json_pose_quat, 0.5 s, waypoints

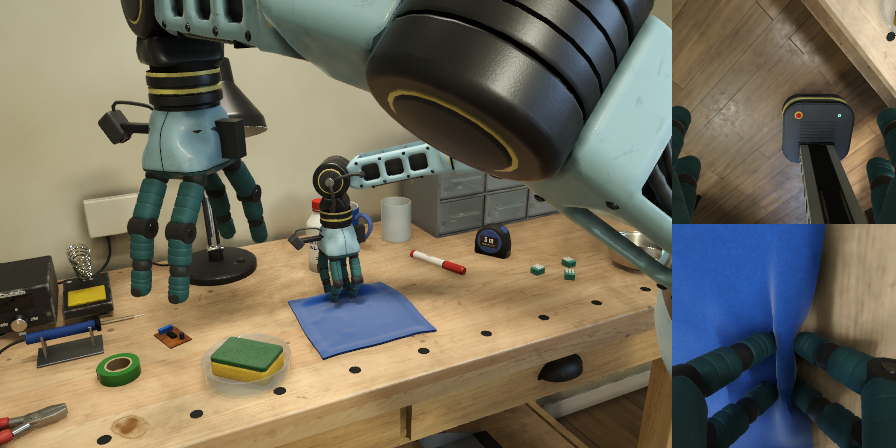R 608 -301 15, -4 4 -100, 68 -73 -5, 10, tips 19 -13 130, 19 14 129, -19 11 129, -19 -12 129. L 527 210 315, 0 0 -100, 0 -100 0, 112, tips 19 66 131, 19 -66 131, -19 -66 131, -19 66 131. Camera 225 620 524, 36 -86 -35, -93 -38 -3
{"right": {"position": [0.608, -0.301, 0.015], "rotation": [0.024, -0.931, -0.365, 0.011], "gripper": 0.010, "thumb": [0.019, -0.013, 0.130], "index": [0.019, 0.014, 0.129], "middle": [-0.019, 0.011, 0.129], "ring": [-0.019, -0.012, 0.129]}, "left": {"position": [0.527, 0.210, 0.315], "rotation": [0.001, -1.000, 0.000, 0.001], "gripper": 0.112, "thumb": [0.019, 0.066, 0.131], "index": [0.019, -0.066, 0.131], "middle": [-0.019, -0.066, 0.131], "ring": [-0.019, 0.066, 0.131]}}

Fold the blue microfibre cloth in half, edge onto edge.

{"right": {"position": [0.577, -0.270, 0.071], "rotation": [-0.030, -0.929, -0.368, -0.012], "gripper": 0.000, "thumb": [0.019, -0.010, 0.129], "index": [0.019, 0.009, 0.129], "middle": [-0.019, 0.008, 0.128], "ring": [-0.019, -0.009, 0.128]}}
